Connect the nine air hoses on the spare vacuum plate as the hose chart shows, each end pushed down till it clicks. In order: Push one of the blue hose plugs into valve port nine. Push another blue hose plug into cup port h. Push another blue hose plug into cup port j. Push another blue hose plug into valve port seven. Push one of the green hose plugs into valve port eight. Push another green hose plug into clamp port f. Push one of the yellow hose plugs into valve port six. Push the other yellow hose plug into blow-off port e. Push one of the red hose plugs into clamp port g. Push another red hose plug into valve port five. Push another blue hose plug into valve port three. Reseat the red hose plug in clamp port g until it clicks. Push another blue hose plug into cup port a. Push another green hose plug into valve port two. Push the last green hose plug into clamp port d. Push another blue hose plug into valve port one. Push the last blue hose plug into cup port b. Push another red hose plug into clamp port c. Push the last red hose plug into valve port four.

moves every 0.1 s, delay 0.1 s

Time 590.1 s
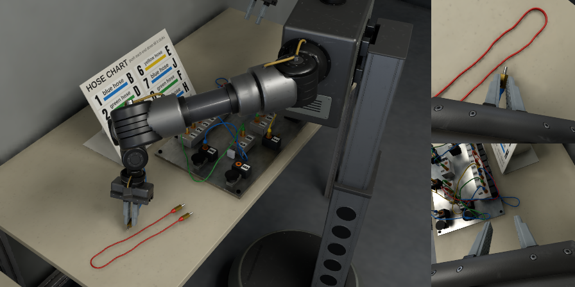C542 R537750698463582456424500565040e624683720 L443802499489594468405500532012e460694480

L471500502500534500500e507505482
L472501502501534500500
L473501502501533500500
L476505502500530501500
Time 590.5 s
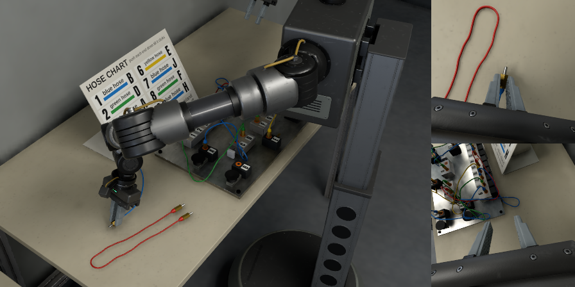C542 R537750698463582456424500565040e624683720 L432802500477594476429501570012e462695474

L480510502500524501500e506508489
L488514501500516500500e506513491
L494513500501508500510e503510497
L498509500501503500507e501505500
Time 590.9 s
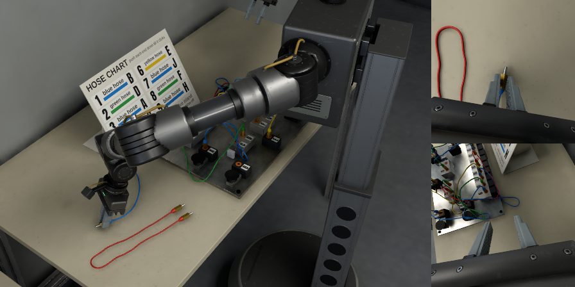C542 R537750698463582456424500565040e624683720 L423806501470594485456501590012e464698470

hold
hold
L500501500500500501500
L500499500498500504500
